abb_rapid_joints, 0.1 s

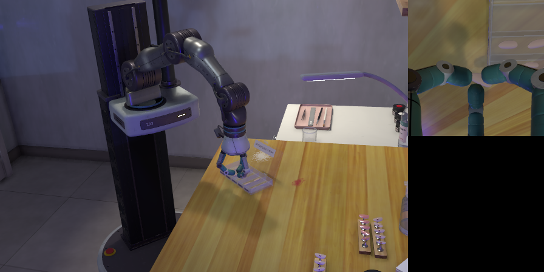R joints -8 57 67 57 -53, 526 70 52, 0 0 -100, 47 88 0, 11, tips 0 -11 110, 11 6 111, -11 7 111. Torso joints 540. Camera 1490 -503 708, -81 40 -43, 48 87 -8
MoveAbsJ [-8.5,56.6,66.7,56.8,-53.2], vmax, fine, tool0;
g_MoveTo 11.4;
Set_thumb [0.0,-11.3,109.6];
Set_index [11.1,6.4,111.3];
Set_middle [-11.3,6.5,111.4];
Set_torso [539.9];

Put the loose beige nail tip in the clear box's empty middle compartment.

MoveAbsJ [-11.3,53.9,72.2,54.5,-63.9], vmax, fine, tool0;
g_MoveTo 0.0;
Set_thumb [0.0,-10.4,109.6];
Set_index [6.1,3.4,107.5];
Set_middle [-5.4,3.6,107.8];
